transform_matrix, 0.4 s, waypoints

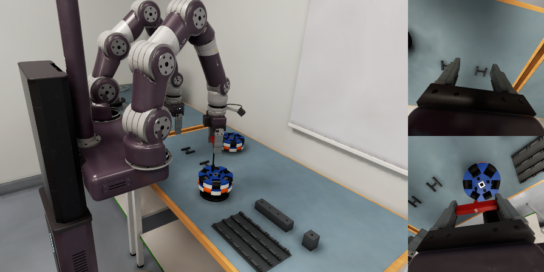R 366 -100 201, 0 0 -100, -41 -91 0, 83. L 356 187 163, -1 0 -100, 1 100 0, 70. Base. Camera -246 -859 669, 54 73 -41, 81 -58 4
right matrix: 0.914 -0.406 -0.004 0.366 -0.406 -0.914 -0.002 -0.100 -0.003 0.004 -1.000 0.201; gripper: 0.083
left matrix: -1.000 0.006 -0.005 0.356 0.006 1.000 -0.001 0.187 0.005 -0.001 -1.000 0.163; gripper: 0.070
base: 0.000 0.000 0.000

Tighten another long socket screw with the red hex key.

right matrix: 0.979 -0.204 -0.004 0.366 -0.204 -0.979 -0.004 -0.100 -0.003 0.004 -1.000 0.195; gripper: 0.074
left matrix: -1.000 0.006 -0.005 0.356 0.006 1.000 0.000 0.187 0.005 0.000 -1.000 0.163
